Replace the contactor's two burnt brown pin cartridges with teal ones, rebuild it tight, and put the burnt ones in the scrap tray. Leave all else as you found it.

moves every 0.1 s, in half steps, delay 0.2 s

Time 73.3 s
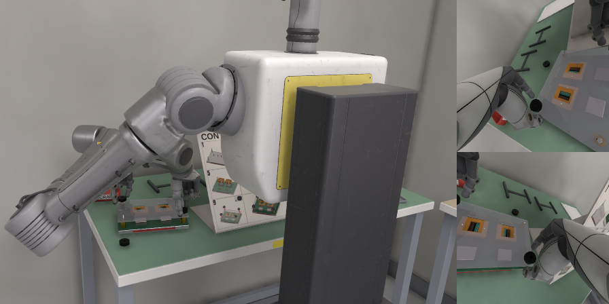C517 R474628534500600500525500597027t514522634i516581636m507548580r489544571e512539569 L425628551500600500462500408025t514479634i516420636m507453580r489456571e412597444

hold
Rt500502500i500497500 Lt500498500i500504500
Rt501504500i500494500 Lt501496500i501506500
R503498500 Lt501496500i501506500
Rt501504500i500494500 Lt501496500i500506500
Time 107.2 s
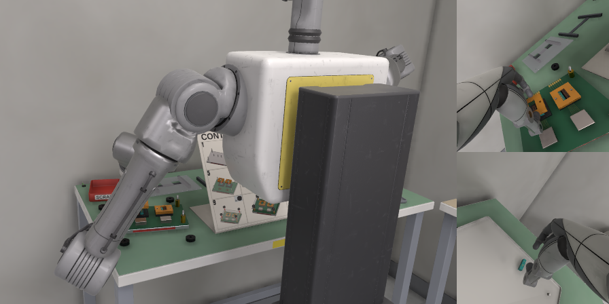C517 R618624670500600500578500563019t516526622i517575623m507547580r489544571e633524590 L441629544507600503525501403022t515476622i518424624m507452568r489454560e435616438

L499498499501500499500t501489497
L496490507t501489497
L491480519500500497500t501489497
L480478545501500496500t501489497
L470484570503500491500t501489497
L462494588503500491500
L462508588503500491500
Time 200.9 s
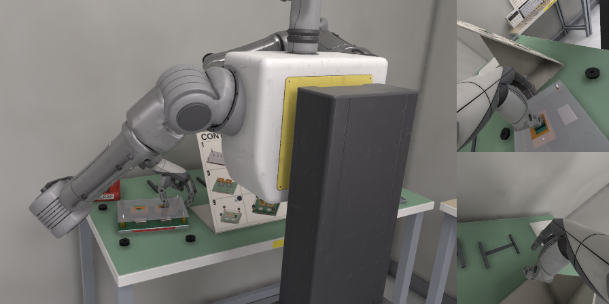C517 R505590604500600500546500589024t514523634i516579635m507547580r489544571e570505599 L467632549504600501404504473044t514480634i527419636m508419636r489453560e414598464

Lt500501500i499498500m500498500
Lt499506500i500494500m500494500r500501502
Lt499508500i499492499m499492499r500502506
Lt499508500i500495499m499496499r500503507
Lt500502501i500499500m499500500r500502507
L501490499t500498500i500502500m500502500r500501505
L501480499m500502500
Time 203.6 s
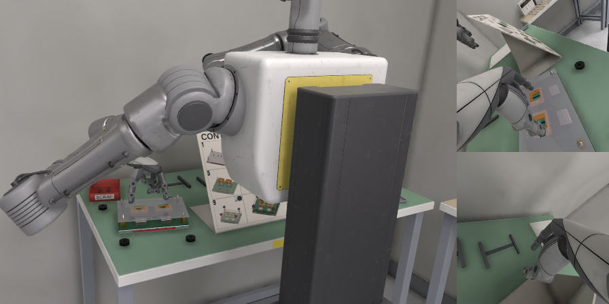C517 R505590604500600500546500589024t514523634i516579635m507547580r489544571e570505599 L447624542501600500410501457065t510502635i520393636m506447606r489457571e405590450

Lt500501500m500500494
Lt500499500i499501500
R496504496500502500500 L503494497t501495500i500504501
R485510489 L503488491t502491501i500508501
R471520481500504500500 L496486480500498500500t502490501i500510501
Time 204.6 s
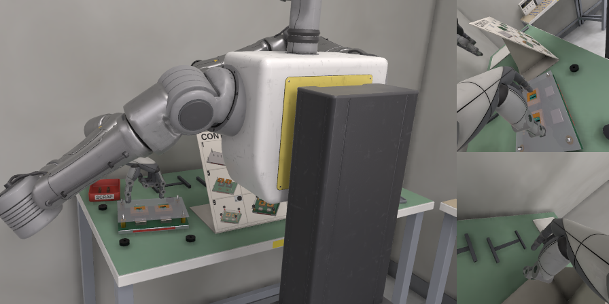C517 R496596599501600500549500587024t514523634i516579635m507547580r489544571e558511598 L445621536501600500411501455054t511498635i516403635m507453580r489457571e404588443

R428548457500508503500 L483502427499494501500t502490500i500511500
R428548457500506503500 L483504430500494500500t502489500i500505500
R428550457501506501500 L485510437500494500500t502490500i500505500
R429552459501506501500 L488516445499494501500t501495501i500501500
R435558464501506501500 L491526456t500495499i501511498m500500499r500500499e517498456
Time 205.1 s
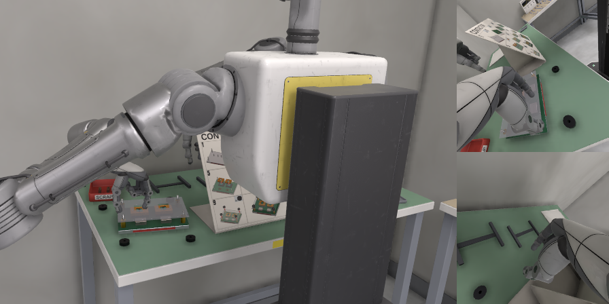C517 R476609588500600500555500583024t514523634i516579635m507547580r489544571e536523590 L440621518500600501413500450034t513486634i516418636m507453580r489457571e404582422

R447566469500506503500 L493532466500498500500t500503500i500501500m500500501r500500501
R464568477500504503500 L496538477500498500500t500500499i499500500m500500501
R477566487 L499538486t500497501m500500501r500500501
R490554493 L501532493t501484498i501514497m500500498r500500498
R499538499 L501522496t500500501i500499500m500499500r500500499
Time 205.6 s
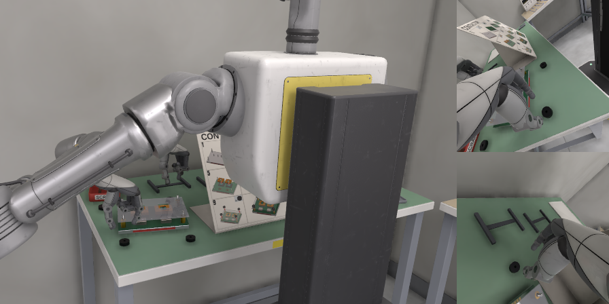C517 R461625579501600500560500580024t514523634i516579635m507547580r489544571e520537577 L437629507500600501415500447028t513482634i517422635m507453580r489457572e408581409

R503518500 L503510497t500501500i500497500
L504502498m500500501r500500501
hold
hold
hold
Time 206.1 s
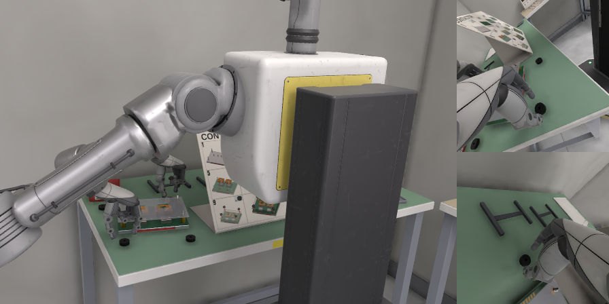C517 R459634578500600500560500580024t514523634i516579635m507547580r489544571e518543574 L437634506500600500415500447024t514477634i517422635m507453580r489457571e410582408

hold
hold
R503498500 L503496500
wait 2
R503498500
hold
R503502500 L503504500
R503512500 L503514500
R504524498 L503524500
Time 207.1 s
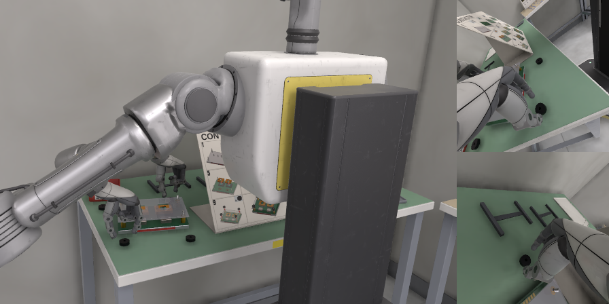C517 R459634579500600500559500580024t514523634i516579635m507547580r489544571e518543574 L437634506500600501415500447023t514477634i517422635m507453580r489457571e410582408

R503528500 L501528499
R503522500 L503522497
L504510498
hold
hold
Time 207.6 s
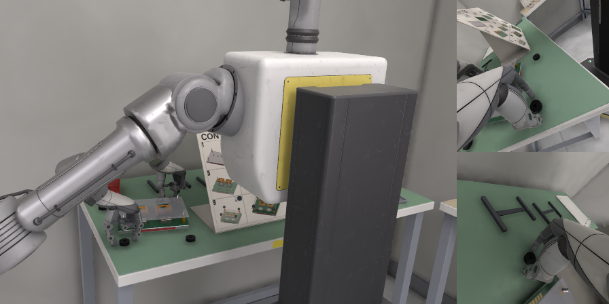C517 R459639579500600500559500580024t514523634i516579635m507547580r489544571e517547573 L437640506500600500415500447023t514477634i517422635m507453580r489457571e412585408

hold
Rt500502500i500498500 Lt501497500i500501500
Rt501504500i500496500 Lt501495500i500503500
hold
Rt501503500i500496500 Lt501496500i500503500
Rt501503500i500496500 Lt501497500i500503500
Ri500496500 Lt500497500
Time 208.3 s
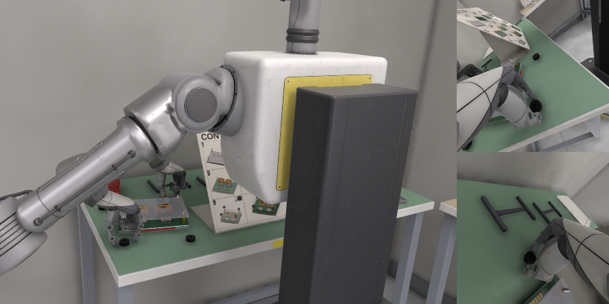C517 R459639579500600500559500580019t515526634i517576635m507547580r489544571e517547573 L437640506500600501415500447018t515473634i517424635m507453580r489457571e412585408

Rt501503500i500496500 Lt500497500i499503500
Ri500496500 Lt500497500i499503500
Rt501503500i500496500 Lt501497500i500503500
Ri499500500 Lt500497500i500504500
Rt500501500i500498499 Lt500501500i500499500
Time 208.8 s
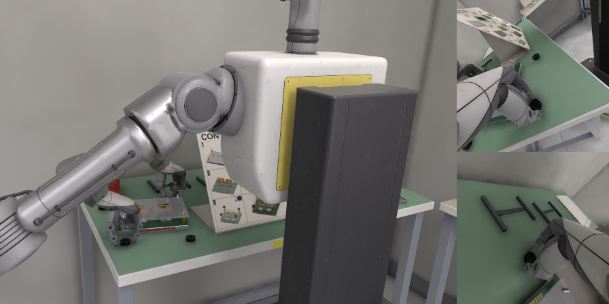C517 R459639579500600500559500580013t515529634i517570635m507547580r489544571e517547573 L437640506500600501415500447012t515469634i516427635m507453580r489457571e412585408

Rt500505499i501493498m500500498r500500498 Lt500497499i500504499m500500499r500500499
Rt500507499i501491498m500500496r500500497 Lt500492498i501508498m500500497r500500497
Rt500507498r500500497 Lt500492498m500500496
Rt501508498m500500497r500500497 Lt500492498r500500497
Rt500509498i501493498m500500497r500500497 Lt500492498m500500497r500500497
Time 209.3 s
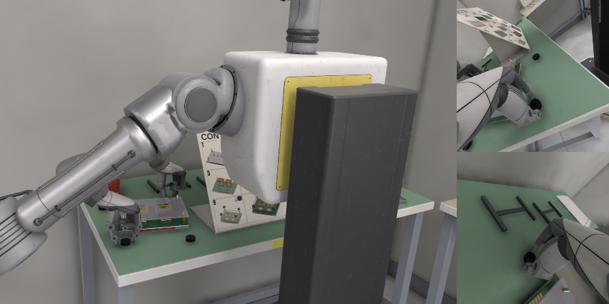C517 R459639579500600500559500580012t515530634i517568635m507547578r489544570e517547573 L437640506500600500415500447010t516468634i516429635m507453579r489456570e412585408

R501496499t500508498m500500497r500500497 L503496500t500493498m500500497r500500497
R501494499t500508498i501492498m500500497r500500497 L503494500t500493498m500500497r500500497
R503492500t500508498m500500497r500501497 L501490499t500493498m500500497r500499497
R504488498t500508498m500500497r500501497 L501486499
R504480498t500508498m500500497r500501497 L503482500t500493498m500500497r500499497
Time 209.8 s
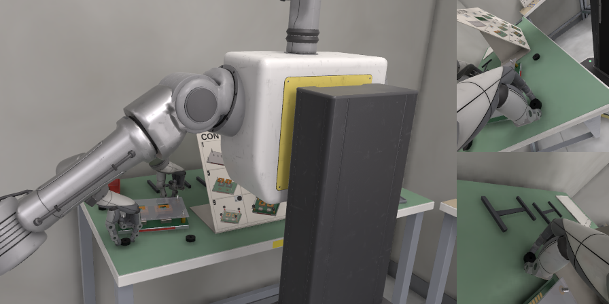C517 R459639579500600500559500580011t515530634i516568635m507547573r489544565e517547573 L437639506500600500415500447010t516467634i516429635m507453574r489456565e412585409

R503474500t500508498m500500497 L503476500
R503474500t500508498m500501497r500501498 L504476498t500493498m500499497r500499498
Rt500508498 L504484498499500499500
Rt500508498r500502499
Rt500508498 Lt500493499m500499499r500499499
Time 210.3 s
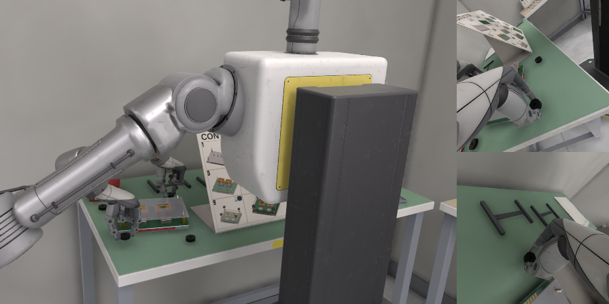C517 R459634579500600500559500580011t515530634i516568635m507548569r489545561e518544574 L437635506500600501415500447010t516467634i516429635m507453570r489455561e410583408

Rt500508498
Rt500508498 L501498499
Rt500508498e485478489
Rt500508498e472458480
Rt499508498e465450473
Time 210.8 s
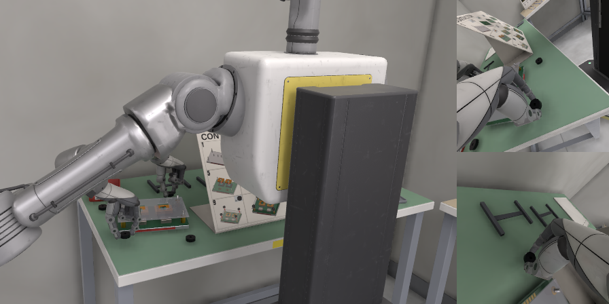C517 R459634579500600500559500580012t515530634i516568635m507548568r489547560e518544574 L437634506500600500415500447011t516467634i516429635m507451568r489454560e410582409

Rt499508498e471452473 Lt500493498
Rt499508498e469456469
Rt499508498e473464470
Rt499508498
R503496500t499508498
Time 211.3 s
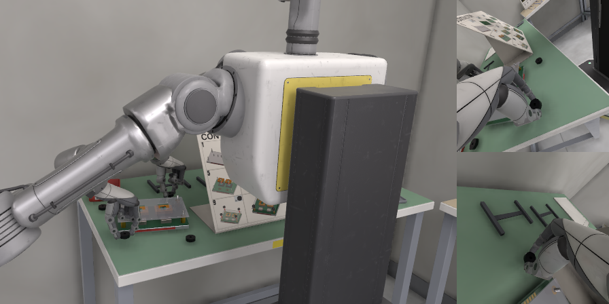C517 R459634579500600500559500580012t515530634i516568635m507548568r489547560e511531568 L437634506500600500415500447011t516467634i516429635m507451568r489454560e410582409

Rt499508498
Rt499508498 Lt500493498
Rt499508498
R504492498t499508498 L503492500t500493498
R504480498t499508498 L503476500t500493498e496498502
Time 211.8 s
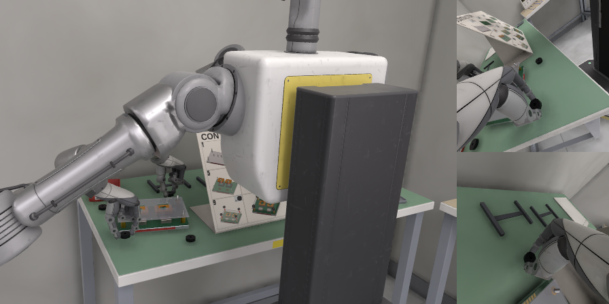C517 R459634579500600500560500580012t515530634i516568635m507548568r489547560e509529566 L437634506500600500415500447011t516467634i516429635m507451568r489454560e410582409

R504464498t499508498 L503458500501498501500t500493498
R503450497t499508498 L503444503500492500500t500493498
R507444490500492500500t499508498 L499442513500480500500t500493498
R513452477500480500500t499508498 L494454527500458500500t500493498
R520464461500464500500t499508498 L490470540500438500500t500493498e519534504
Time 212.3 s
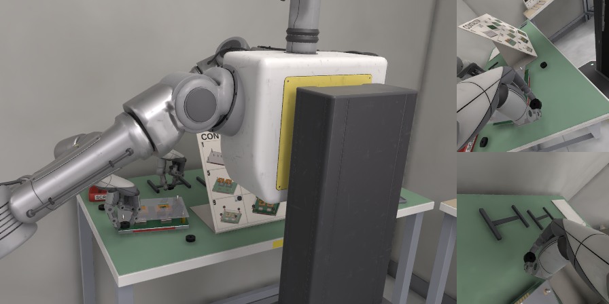C517 R459626578500600500559500581012t515530634i516568635m507548568r489547560e510523567 L437625507500600500417500444011t516467634i516429635m507451568r489454560e408580408

R526480445500450500500t499508498e501442490 L489486550500422500500t500493498e536564511
R530492441499444499500t499508498 L491496554500416500500t500493498e549584524
R531502444499448499500t499508498 L491504551501418501500t500493498e558588535
R522510455500458500500t499508498 L493510543501432501500t500493499
R515518473500474500500t499508498 L498518528501456501500t500493499
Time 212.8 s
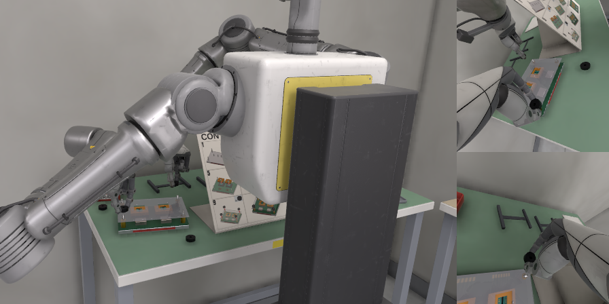C517 R464620567500600500524500597012t515530634i516568635m507548568r489547560e511508566 L434621518501600499464500407011t516467634i516429635m507451568r489454560e414589411

R508518486t499508498 L501520514500478503500t500493498
R505510494499498499500t499508498 Lt500493498
Rt499508498 L503504500t500493498
Rt499508498 Lt500493498
R503498500t499508498 Lt500493498
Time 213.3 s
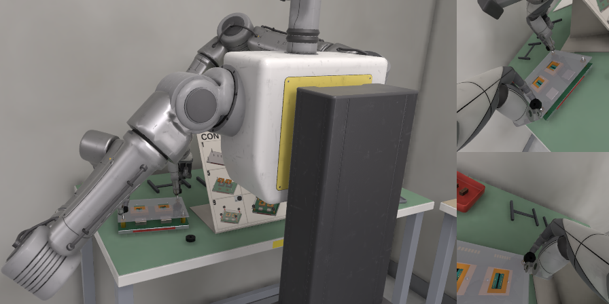C517 R467624562500600500508500600012t515530634i516568635m507548568r489547560e510507564 L432624523501600500492500400011t516467634i516429635m507451568r489454560e423602416

Rt498508498 L501500499t500493498
R504502498t498508498e500510503 Lt500493498i501507498
Rt498508498e503516508 L500502497t500493498
R503502497t498508498e506520514 L501502499t500493498
R501502499501500501500t498508498e506520514 L501504499t500493499
R503506500t498508498 L504504498t500493499
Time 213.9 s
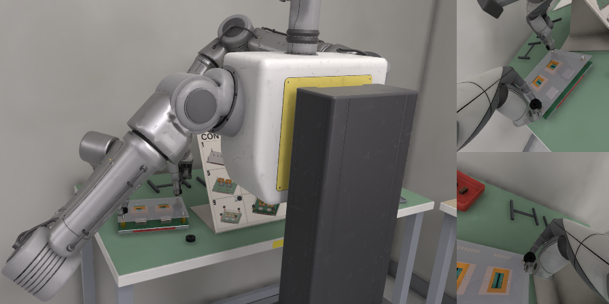C517 R467625562500600500509500600012t515530634i516568635m507548568r489547560e511508565 L432625523500600500491500400011t516467634i516429635m507451568r489454560e423602416

R503506500t498508498 L504504498t500493499i501507499
R503506497t498508498 L503504500t500492498
R503504497t498508498 L503504500t500492498
R503502500t498508498 Lt500493498
Rt498508498 Lt500493498
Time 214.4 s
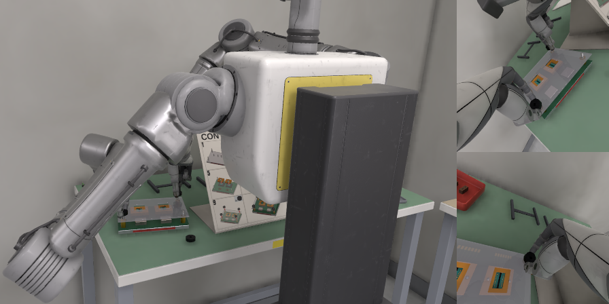C517 R467626562500600500509500600012t515530634i516568635m507548568r489547560e511511567 L432626523500600500491500400011t516467634i516429635m507451568r489454560e424602415

Rt498508498 Lt500493498
Rt498508498 Lt500493498
Rt498508498 L501500499t500493498
R504502498t498508498 L501502499t500493498
R504504498t498508498 L503504500t500493498
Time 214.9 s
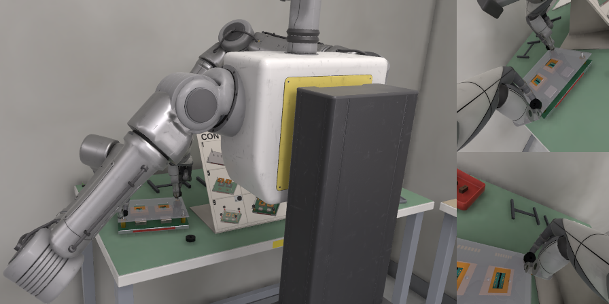C517 R467627562500600500509500600012t515530634i516568635m507548568r489547560e511511567 L432627523500600500491500400010t516467634i516429635m507451568r489454560e424602415

R503506500t498508498 L503504500t499494498i501508498
R503502500500516500500t498508498 L503504500501516501500t499493498
R503500500500560500500t498508498 L501502499501560501500t499493499e438442502
R503500500500598500500t498509498 L501500499500598500500t499493498
R500500500500614500500t498509498 L501500499499614499500t499493498e396398548
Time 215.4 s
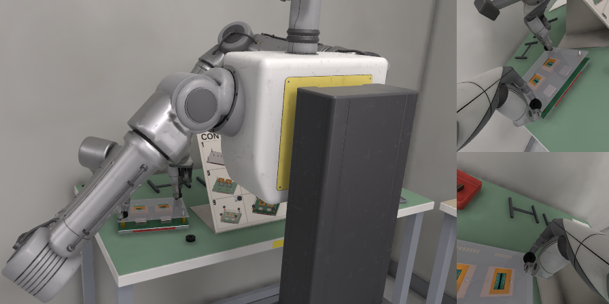C517 R467628562500600500517500599012t515530634i516568635m507548568r489547560e511513567 L432628523500600500483500401011t516467634i516429635m507451568r489454560e424602415

R500500500500600500500t498509498 L501498499500600497500t499494498
R503500500500558500500t498508498 L501496499500558497500t499494499
Rt498508498 L503496497t499493499
Rt498508498 L504496496500504500500t499493498
Rt498508498 L503498497t499493498
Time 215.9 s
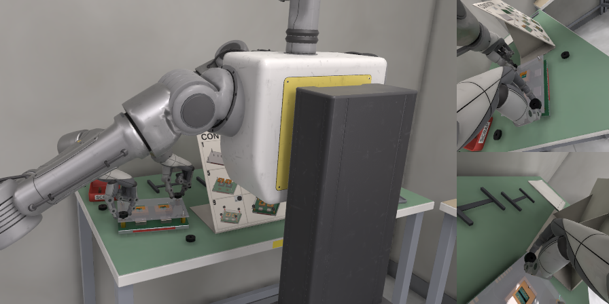C517 R467628562500600500580500560012t515530634i516568635m507548568r489547560e509526567 L432628523500600500421500439011t516467634i516429635m507451568r489454560e404583423

Rt498508498 Lt499494498
Rt499505499i501495499 Lt500496499i501505499
Rt500501500i500499500 Lt500499500i500501500
Rt500499500i500501500 Lt500501500i500499500
hold
Rt500499500i500501500 Lt500501500i500499500
Rt500499500i500501500 Lt500501500i500499500
Rt499496500i500504500 Lt499504500i500496500
Rt499493500i500509500m500499505r500498504 Lt498509500i500493500m500501505r500502504
Rm500498508r500499505 Lm500502508r500503507
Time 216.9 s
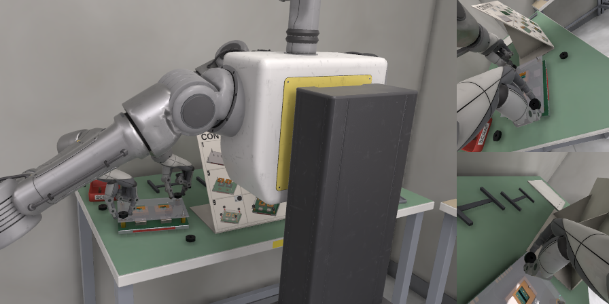C517 R467628562500600500579500561015t515529634i516570635m507548568r489547560e509526567 L432628523500600500420500439013t515468634i516426636m507451568r489454560e404582424

Rm499499509r500499506 Lt499506500i500498500m500502508r500502508
Rm499500507r500499506 Lm500500506r500501506
Rr500499505 Lm500500505r500500504
Rr500498504
Rm500500502 Lr500500502
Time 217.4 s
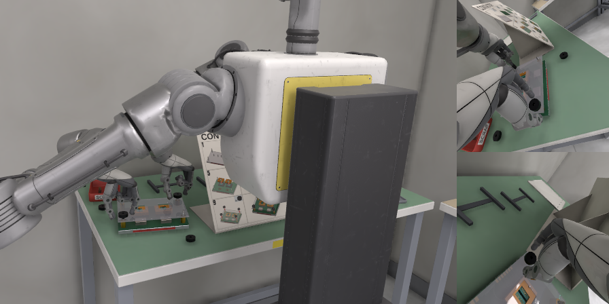C517 R467628562500600500579500561025t514522634i516579636m507547577r489545567e509526567 L432628523500600500420500439024t514477634i516420636m507453577r489456568e404582424

Lr500500501
Rr500500501
hold
R500496494 L500498497
R490496485 L491496489
R485496475e490522488 L487496479
R492498468e496528493 L492498471
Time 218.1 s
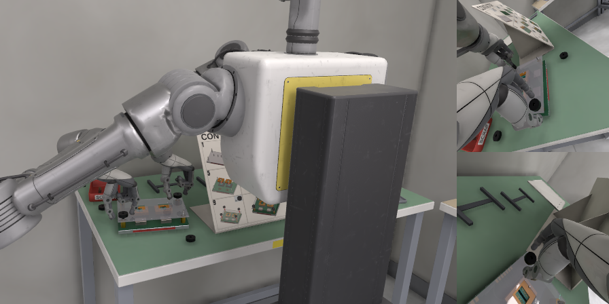C517 R467628561500600500579500561025t514522634i516580636m506547580r489544571e509526566 L432628523500600500420500439025t514478634i516420636m507453580r489457571e404582423

R497498465e499534499 L497500468
R494498465i500494499e498534496 L493498466i501507499
R485500472i500491499e497534492 L485500472i502509499
R475498483i501491499e490530485 L474498484i502510499
R473502497i502490499e495528487 L472500498i501509499
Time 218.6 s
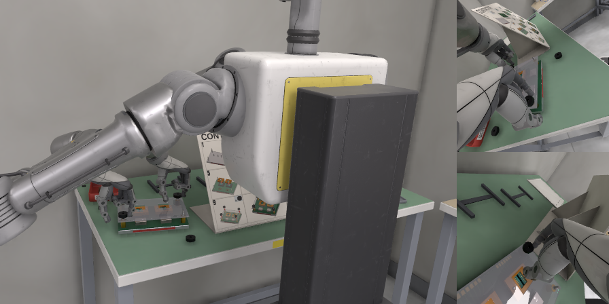C517 R465627555500600500579499561029t514522634i516586636m506547580r489544571e508532565 L430628518500600501420500439028t514478634i515414636m507453580r489457571e404579417

R475500515i502492499e500526494 L474500514i499506499
R483500528i501496500e503528500 L481498526i499501500
R494502530i500501500e512528508 L495500531i499497500
R503498532i499505501e513520512 L504496531i499494501
R514498529i499506501e513506515 L514498529i499491501
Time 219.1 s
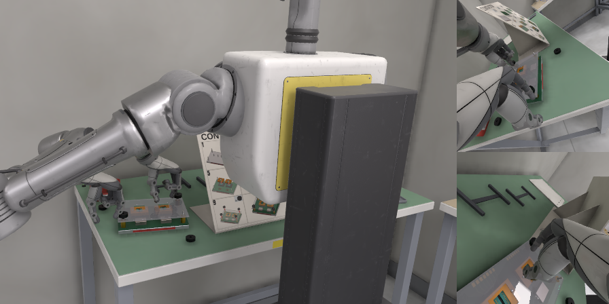C517 R458628555501600500579499561023t514522634i517574634m507547580r489544571e508538563 L423628517500600500420500439022t514478634i517427634m507453580r489457571e403577417

R522500523i499507501e510494515 L522500523i498489502
R529498513i499509501 L530500512i499487502
R531498499i498509501 L534498499500500500500i499488502
R529498486i498508501 L532498486
R525498474 L523498475i500501500
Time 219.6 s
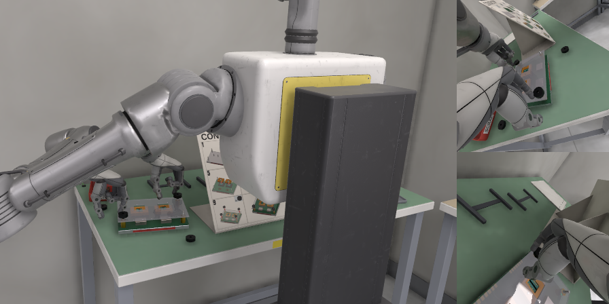C517 R460628561500600500579500561024t514522634i517576635m507547580r489544571e511539568 L425628524500600500421500439025t514478634i515420636m507453580r489457571e402580424

R514498467 L513498468i501505499
R503498467i500498500 L502500466i501505499
R493498469i500496500 L493500469i501507499
R485498475i501493499e488518481 L485500475i501509499
R478500485i501492499 L477498487i500510499
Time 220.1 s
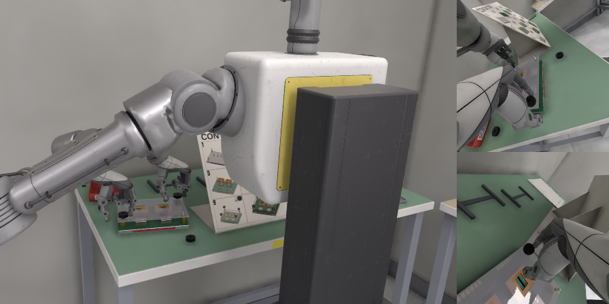C517 R465628556500600501579500561029t514522634i515586636m507547580r489544571e512539569 L430628519500600500421500439028t514478634i516414636m507453580r489457571e404579418

R474500498i502491499 L472498498i500510499
R476500514i502492500 L474498514
R481500526i502494500 L478498526i499503500
R490500537 L491498533i499498500
R501498537 L501498534i499495501
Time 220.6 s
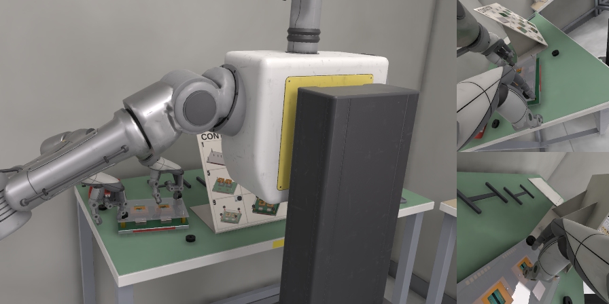C517 R459628552501600500580499560025t514522634i515578635m507546580r489544571e509541564 L424628515500600500420500439023t514478634i517425635m507453580r489457571e403576416

R514498532i500503500 L514498529i499492501
R522498523i500505501 L523498522i499490501
R529498513i499508501 L530498512i499489501e506520517
R533498500i499509501e508488512 L533498500i499489501
R531498488i498509501 L532500486i500493501
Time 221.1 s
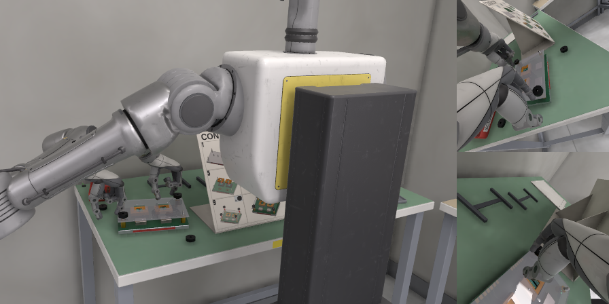C517 R458628561500600500579500561022t514522634i518572634m507547580r489544571e511540567 L424628523500600500421500439021t514478634i516427634m507453580r489457571e402579423

R525498474 L525498474i500498501
R514498464 L514498467i501503500
R503498465 L502498466i501505499
R492498468i499496500 L492500471i501507499
R484498477i500494499e489520482 L484500477i501509499
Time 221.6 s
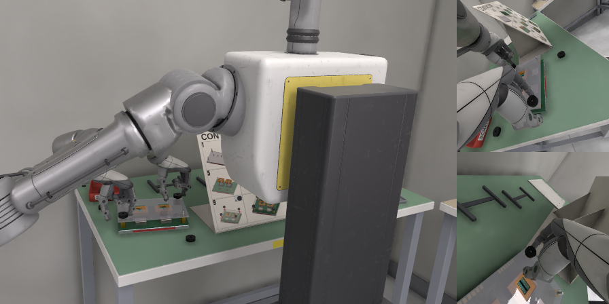C517 R465628557500600501579500561028t514522634i516586636m506547580r489544571e513538569 L430628520500600500421500439028t514478634i516414636m507453580r489457571e404580420

R478498488i501492499 L477498487i500510499
R476500499i502490499 L473498500i500510499
R476500514i502491499 L475500512
R480500528i502493500 L480500525i499503500
R490500537 L491498533i499499500
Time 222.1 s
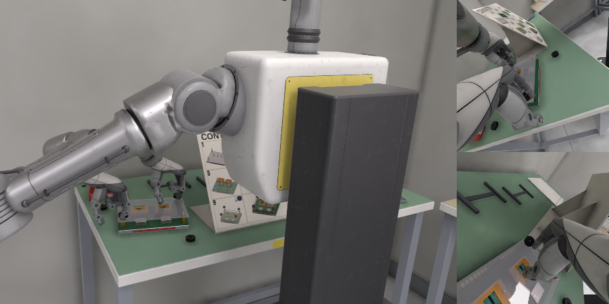C517 R461628552501600500580500560027t514522634i515582635m507547580r489544571e509541565 L426628515500600500420500440024t514478634i518423635m507453580r489457571e404577415

R501500537i501501501 L501496534i498496501
R514498532i500503501 L512498531i498493501
R522498523i500506501 L522498523i498491502
R527496512i499505500 L530498512i499489502
R530498498i499506500e512488514 L533498500i499489501
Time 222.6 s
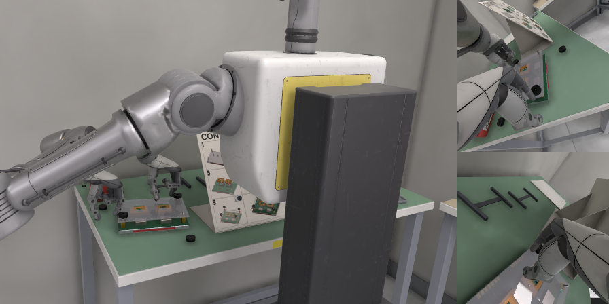C517 R458628560501600500579500561023t514522634i517574635m507547580r489544571e510541566 L423628522500600500420500439020t514478634i516429634m507453580r489457571e402579422

R529498486i498507500e504490507 L532498486i500492500
R528498482 L529498483
R528496496i498502500 L527498498i501502500
R523496510i499499500 L522498512i501504500
R515498514i500498500 L515498514i501504500
